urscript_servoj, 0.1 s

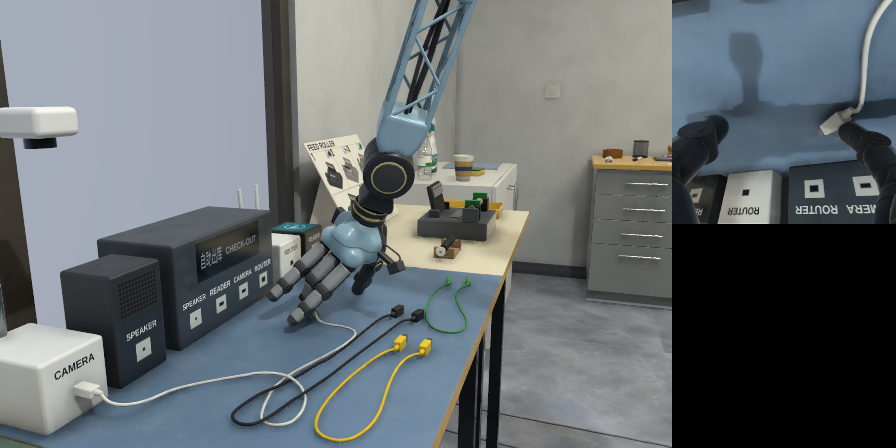R joints 11 47 -16 111 -25 -3 -44, 717 -333 32, 35 -31 -88, 65 76 -1, 102, tips 0 -64 176, 30 122 159, 0 62 178, -30 123 158. Torso joints 505. Camera 603 678 382, 11 -97 -21, -99 -11 -1
servoj([0.1958, 0.8206, -0.2764, 1.9341, -0.4316, -0.0606, -0.7688])
rq_move(84)
set_thumb([0.000, -0.064, 0.176])
set_index([0.030, 0.122, 0.159])
set_middle([0.000, 0.062, 0.178])
set_ring([-0.030, 0.123, 0.158])
set_torso([0.505])

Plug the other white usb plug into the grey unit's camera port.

servoj([0.1947, 0.8201, -0.2793, 1.9371, -0.4322, -0.0624, -0.7696])
rq_move(85)
set_thumb([0.000, -0.064, 0.175])
set_index([0.030, 0.125, 0.156])
set_middle([0.000, 0.061, 0.179])
set_ring([-0.030, 0.125, 0.157])
